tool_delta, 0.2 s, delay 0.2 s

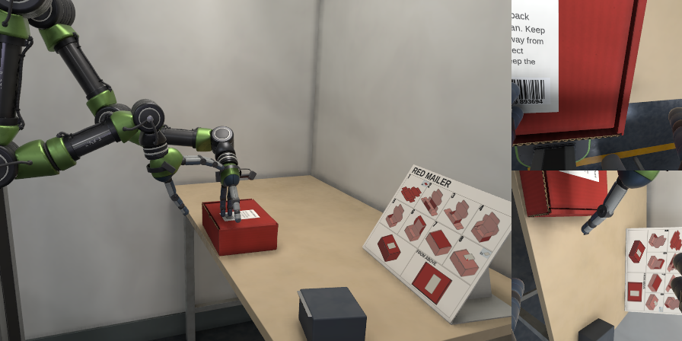R -138 318 1101, 71 62 34, 58 -79 21, 126, tips 0 -75 146, 12 74 146, -12 74 146. L -63 441 1243, 8 98 -21, 28 -22 -93, 126, tips 0 75 146, 12 -75 146, -12 -74 147. Base. Camera 553, 0 24 97, 100 -2 0

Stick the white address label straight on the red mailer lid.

R500500500t500500499i500500500m500500500 L499497511499499500500t500500500i500501500m500500500 B500500500
